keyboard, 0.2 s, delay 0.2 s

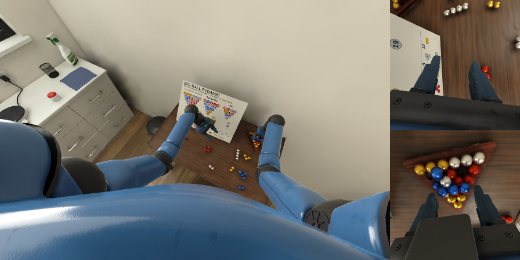R 418 847 383, 0 100 0, 95 0 -32, 62. L 111 789 387, 58 77 -25, -62 22 -76, 49. Base. Head 9 62. Camera 903, 0 88 47, 100 0 0

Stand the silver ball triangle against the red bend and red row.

R> d18 r4 s18 e7 L> a44 f3 s3 i3 e2 j5
